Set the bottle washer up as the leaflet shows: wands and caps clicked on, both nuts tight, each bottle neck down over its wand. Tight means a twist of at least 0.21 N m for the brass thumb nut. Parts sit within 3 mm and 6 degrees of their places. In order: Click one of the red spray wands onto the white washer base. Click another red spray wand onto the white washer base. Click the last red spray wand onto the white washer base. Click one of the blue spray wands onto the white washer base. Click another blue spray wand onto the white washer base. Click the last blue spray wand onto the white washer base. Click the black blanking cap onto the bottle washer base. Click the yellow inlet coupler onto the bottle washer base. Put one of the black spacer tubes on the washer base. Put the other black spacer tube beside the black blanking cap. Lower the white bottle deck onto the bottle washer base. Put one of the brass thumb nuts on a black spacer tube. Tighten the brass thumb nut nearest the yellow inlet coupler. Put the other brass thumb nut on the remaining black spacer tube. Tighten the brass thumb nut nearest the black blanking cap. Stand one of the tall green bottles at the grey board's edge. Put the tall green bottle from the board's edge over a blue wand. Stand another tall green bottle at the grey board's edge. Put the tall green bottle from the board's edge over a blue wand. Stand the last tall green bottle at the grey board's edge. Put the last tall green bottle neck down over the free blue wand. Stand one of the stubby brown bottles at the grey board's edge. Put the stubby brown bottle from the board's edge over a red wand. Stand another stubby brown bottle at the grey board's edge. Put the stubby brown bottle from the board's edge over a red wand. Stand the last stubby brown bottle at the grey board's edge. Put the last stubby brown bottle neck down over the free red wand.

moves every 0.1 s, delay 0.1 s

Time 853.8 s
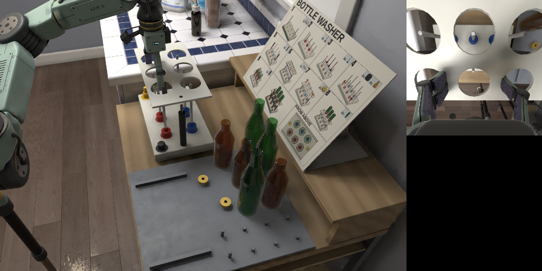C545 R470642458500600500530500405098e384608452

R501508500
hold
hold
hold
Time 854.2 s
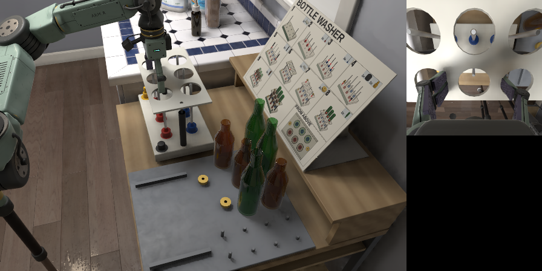C545 R471645459500600500530500405098e384608452

hold
R500500501
R500502501
R500504500
R500505500
R500505500
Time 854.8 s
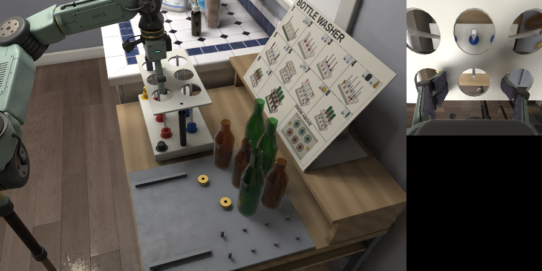C545 R471646459500600500530500405098e384610452

R500505500
R500505500
R500505500
R500504500
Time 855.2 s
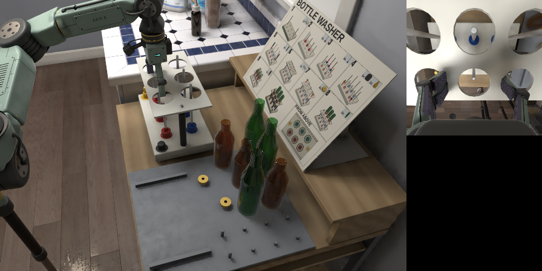C545 R471649459500600500530500405098e384611452

R500504499
R500505499
R500504499
R500499500500500500500
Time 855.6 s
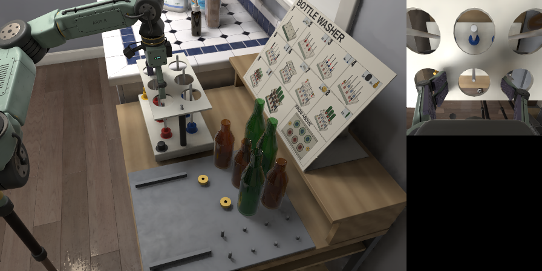C545 R471650459501600500530500405098e383612452

hold
hold
hold
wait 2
R500498500500501500500e500496499
